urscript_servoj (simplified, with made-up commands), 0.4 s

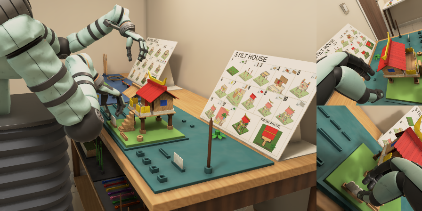R joints 33 2 -63 109 39 -136 122, 343 65 69, 5 -1 -100, 100 -4 5, 14, tips 13 26 104, 17 53 105, 3 52 105. L joints 41 48 -15 103 117 -97 23, 468 178 241, -18 -26 -95, -61 78 -10, 30, tips 12 -18 105, 18 -61 105, 4 -60 106. Torso joints 304. Base. Camera 77 -902 388, 40 87 -28, 91 -41 0
right: servoj([0.5837, 0.0415, -1.1027, 1.8959, 0.6789, -2.3726, 2.1245])
right: rq_move(212)
right: set_thumb([0.013, 0.026, 0.104])
right: set_index([0.017, 0.053, 0.105])
right: set_middle([0.003, 0.052, 0.105])
left: servoj([0.7112, 0.8429, -0.2537, 1.8042, 2.0403, -1.6876, 0.4067])
left: rq_move(161)
left: set_thumb([0.012, -0.018, 0.105])
left: set_index([0.018, -0.061, 0.105])
left: set_middle([0.004, -0.060, 0.106])
set_torso([0.304])
set_base([0.000, 0.000, 0.0000])

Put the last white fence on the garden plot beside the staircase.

right: servoj([0.5439, 0.0863, -1.0485, 2.0141, 0.7264, -2.4597, 2.1076])
right: rq_move(211)
left: servoj([0.7133, 0.8436, -0.2543, 1.8055, 2.0406, -1.6879, 0.4093])
left: rq_move(160)
left: set_thumb([0.013, -0.019, 0.105])
left: set_index([0.018, -0.060, 0.105])
